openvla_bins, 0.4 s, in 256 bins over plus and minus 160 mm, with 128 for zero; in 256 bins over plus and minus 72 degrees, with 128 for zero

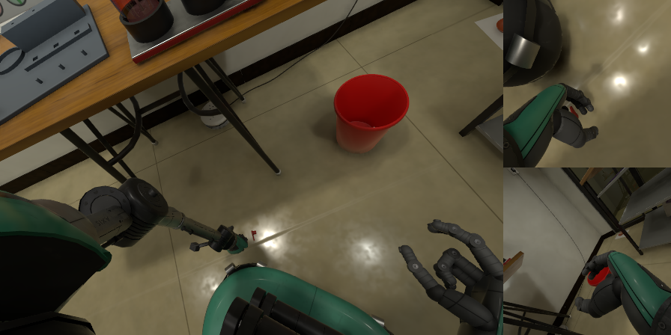R 250 108 321, -51 -66 56, 81 -59 4, 42, tips 14 19 124, 24 75 125, 6 75 125, -10 40 66, -21 39 60. L -71 264 891, 2 -27 96, -32 -92 -24, 29, tips 15 -25 124, 24 -67 125, 7 -69 126, -10 -40 66, -22 -39 60. Base. Head 27 39. Camera 961, -23 -38 -89

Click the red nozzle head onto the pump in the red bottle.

128 128 128 128 128 128 111 128 128 128 128 128 128 128 128 128 128 128 128 128 128 128 153 114 118 134 127 128 221 128 146 128 128 107 128 128 110 128 128 128 128 128 128 128 128 128 128 128 128
